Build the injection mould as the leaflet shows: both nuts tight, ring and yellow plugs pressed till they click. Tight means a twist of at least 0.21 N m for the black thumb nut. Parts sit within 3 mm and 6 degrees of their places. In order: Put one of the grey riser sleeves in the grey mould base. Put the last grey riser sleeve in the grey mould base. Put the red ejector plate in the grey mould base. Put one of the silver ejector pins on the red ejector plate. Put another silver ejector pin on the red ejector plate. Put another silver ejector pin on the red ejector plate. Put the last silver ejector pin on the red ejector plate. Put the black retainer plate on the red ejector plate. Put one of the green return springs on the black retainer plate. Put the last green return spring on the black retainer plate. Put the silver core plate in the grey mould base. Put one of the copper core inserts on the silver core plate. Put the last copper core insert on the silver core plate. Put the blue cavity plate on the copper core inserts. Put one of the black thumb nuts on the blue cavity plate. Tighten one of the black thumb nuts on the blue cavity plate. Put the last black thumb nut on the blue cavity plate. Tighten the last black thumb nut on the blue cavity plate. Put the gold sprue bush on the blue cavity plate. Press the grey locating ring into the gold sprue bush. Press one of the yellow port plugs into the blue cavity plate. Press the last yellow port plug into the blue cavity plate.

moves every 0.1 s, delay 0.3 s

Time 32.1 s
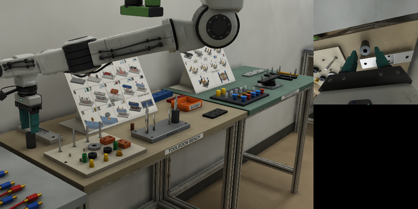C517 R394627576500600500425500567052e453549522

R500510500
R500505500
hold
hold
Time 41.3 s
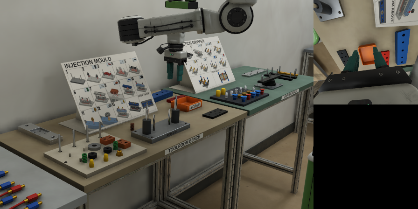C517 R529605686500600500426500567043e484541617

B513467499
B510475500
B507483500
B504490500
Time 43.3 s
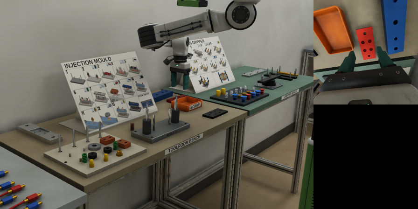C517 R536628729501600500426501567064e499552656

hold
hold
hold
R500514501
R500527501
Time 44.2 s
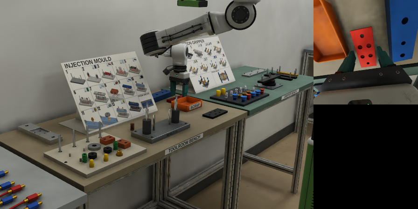C517 R536640730500600500426500567064e502559657

R500501500
hold
hold
hold
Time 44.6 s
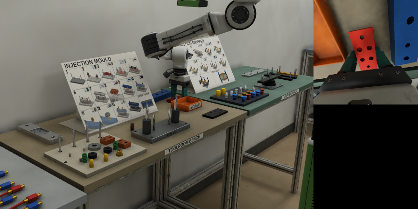C517 R536642730500600500426500567056e503561657

hold
R500486500
R500470500e493483499
R500453500e490473500
R501443499e490469501
R500439500e490468499
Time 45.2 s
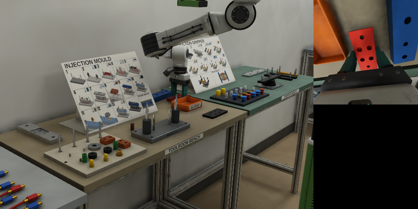C517 R536638730500600500426500567056e503561657

R500443500e492469500
R501455500e495476501
R501468500e497485500
R500483500e499492501
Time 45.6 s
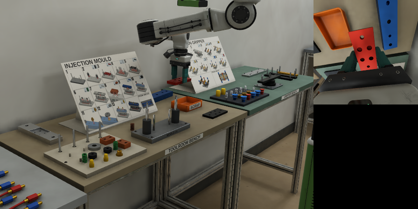C517 R536615730500600500426499567056e499548657

R500494500e499495500
hold
hold
hold
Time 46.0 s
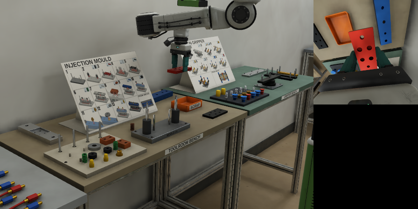C517 R536603730500600500426500567056e497541657

B499502500
B496506500
B492511500
B489517500
B487521500
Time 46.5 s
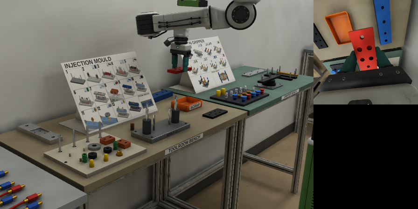C517 R536604729500600500426500567056e497540657

B484525500
B481529500
B479532501
B477536501
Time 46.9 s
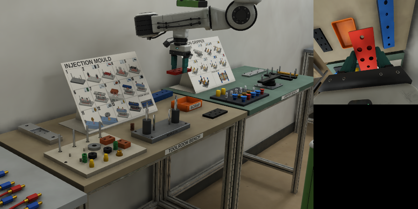C517 R535604721500600500426500567056e496540648

B476539500
B474541500
B473542500
B472543501
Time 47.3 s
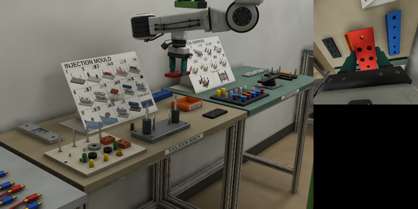C517 R532604704500600500426500567056e493540631

B471544501
B472544500
B473543500
B473542501
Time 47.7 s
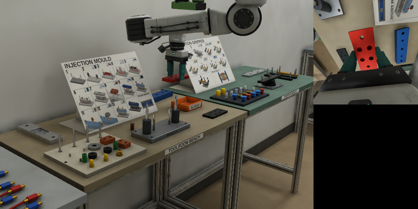C517 R528604682500600500425500567056e489540609

B474541501
B475538500
B477535500
B479533500
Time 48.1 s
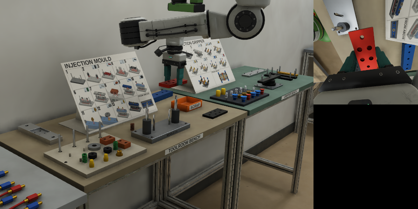C517 R524604659500600500425500567056e486540586

B481529500
B484525501
B487521501
B490516500
